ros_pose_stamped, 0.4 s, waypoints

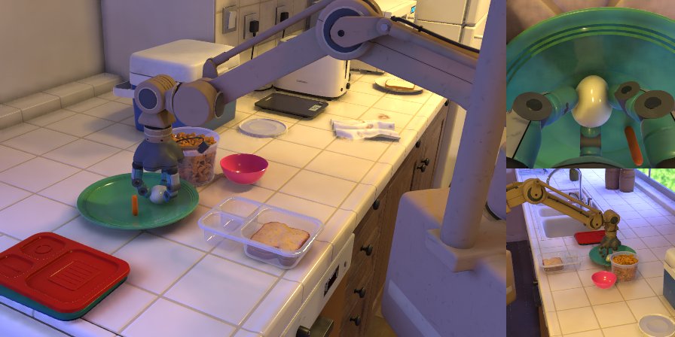R 495 568 41, 0 0 -100, -85 53 0, 34, tips 0 -24 121, 25 15 121, -25 15 121. Camera -606 720 602, 86 -29 -42, -30 -95 4
pose: {position: {x: 0.4949, y: 0.5685, z: 0.0410}, orientation: {x: -0.484, y: 0.875, z: -0.001, w: 0.001}}
gripper: {position: 0.0341}
thumb: {thumb_x: 0.0000, thumb_y: -0.0243, thumb_z: 0.1211}
index: {index_x: 0.0252, index_y: 0.0145, index_z: 0.1208}
middle: {middle_x: -0.0252, middle_y: 0.0145, middle_z: 0.1210}

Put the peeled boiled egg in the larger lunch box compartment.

pose: {position: {x: 0.4952, y: 0.5690, z: 0.0463}, orientation: {x: -0.484, y: 0.875, z: -0.001, w: 0.001}}
gripper: {position: 0.0152}
thumb: {thumb_x: 0.0000, thumb_y: -0.0170, thumb_z: 0.1180}
index: {index_x: 0.0170, index_y: 0.0099, index_z: 0.1173}
middle: {middle_x: -0.0168, middle_y: 0.0097, middle_z: 0.1176}
